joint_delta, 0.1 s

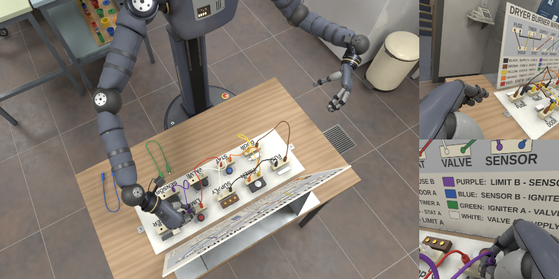R joints 51 49 -61 44 129 -48 -21, 640 -389 45, -2 68 -73, 100 -3 -6, 0, tips 17 41 123, 18 50 123, 7 45 63, -10 43 56, -22 42 51. L joints 17 31 3 88 88 -74 0, 538 236 139, -16 -79 -59, -96 25 -9, 96, tips 15 12 123, 21 -106 124, 4 -106 125, -13 -107 122, -28 -104 102. Torso joints 763. Camera 941 -442 1131, -42 20 -89, 51 86 -4

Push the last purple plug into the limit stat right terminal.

R501503500502498500502500t500497500i500503500m500500500r501500500l500500500 L500500500501500500501500
